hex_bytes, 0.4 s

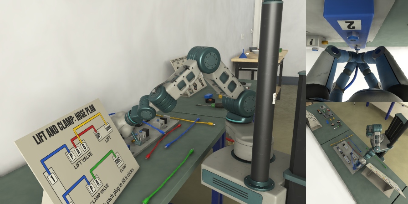R -209 446 1142, -69 57 44, -72 -57 -39, 5, tips 0 -10 152, 7 0 151, 0 14 154, -13 0 154. Base. Camera 521, -1 26 97, 100 3 0

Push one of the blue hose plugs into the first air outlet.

7B98397D27C47BE802FFF800800800800800800800800800800800800800800800
